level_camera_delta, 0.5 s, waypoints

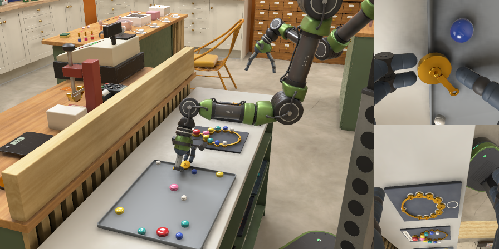R 391 616 2105, -8 97 -25, 95 0 -32, 126, tips 0 -75 146, 12 74 147, -12 74 147. L -7 775 1348, 6 97 23, -40 23 -89, 42, tips 0 30 129, 12 -29 130, -12 -29 130. Base. Camera 1608, 0 41 91, 100 0 0

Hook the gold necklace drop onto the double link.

R500500500500500500500 L500500499501500500489t500494501i500506500m500506500 B500500500
